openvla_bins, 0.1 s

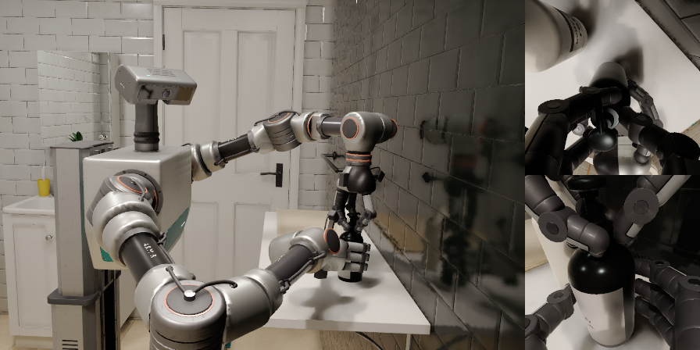R 216 188 1064, 67 13 73, 72 11 -69, 51, tips 0 -42 145, 23 26 146, 0 27 146, -23 27 146. L 220 122 1059, -3 99 15, 56 14 -81, 22, tips 0 14 142, 23 -1 141, 0 -26 148, -23 0 139. Base. Camera 1419, 3 -99 -15

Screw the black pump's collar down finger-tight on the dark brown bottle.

128 128 128 128 128 128 74 128 128 128 128 128 128 128 128 128 128 128 128 128 128 128 128 138 129 15 128 128 128 128 128 128 128 128 128 128 128 128 128 128 128
